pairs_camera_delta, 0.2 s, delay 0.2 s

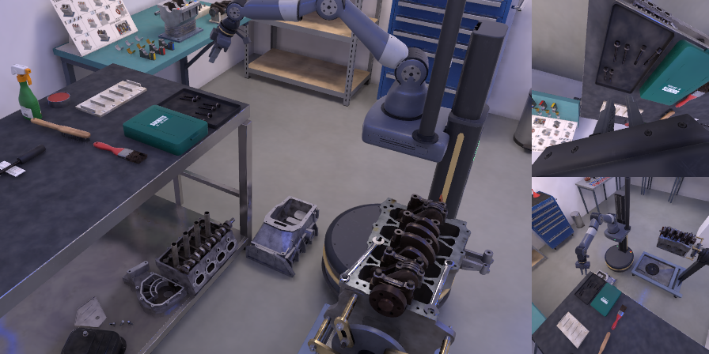R -207 -463 2015, -47 63 61, 8 73 -68, 22. Base. Camera 1864, 2 -80 -60

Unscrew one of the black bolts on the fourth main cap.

position x=+35 y=+2 z=-24 rotation rx=-20.4 ry=+33.7 rz=+22.0 | base forward=+0 left=+0 turn_left=+0.0
